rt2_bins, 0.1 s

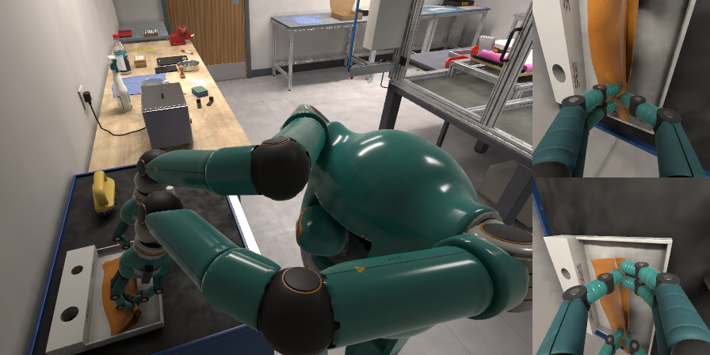R 483 -288 38, 41 -8 -91, -89 18 -42, 0, tips 0 -6 144, 12 7 145, -12 6 146. L 514 -148 38, 41 -9 -91, -89 18 -42, 0, tips 0 7 143, 12 -8 145, -12 -8 145. Base. Camera 472 309 619, -42 -69 -60, -85 53 -1

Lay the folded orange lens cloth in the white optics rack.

0 127 128 127 128 128 128 255 128 128 128 128 128 128 128 128 128 127 129 127 128 129 128 254 128 128 128 128 128 128 128 128 128 128 128 128
